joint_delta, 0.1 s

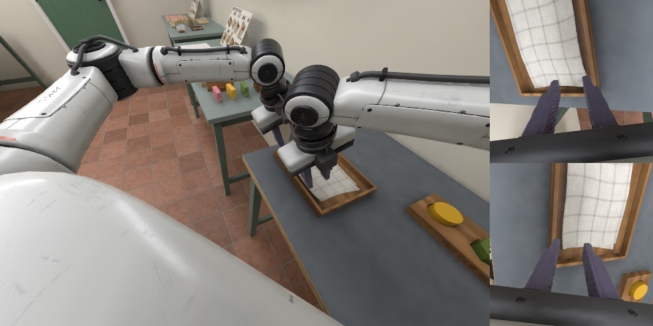R joints 102 3 -96 96 84 -99 43, 440 -7 95, 30 -26 -92, 69 -61 40, 35. L joints 93 40 -89 103 84 -70 -67, 532 97 93, 30 -27 -92, -68 61 -40, 35. Torso joints 330. Base. Camera 137 37 444, 56 31 -76, 48 -88 0

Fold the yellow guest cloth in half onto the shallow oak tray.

R499528525483542513478502 L528446495428554436457502 T503 B500500500
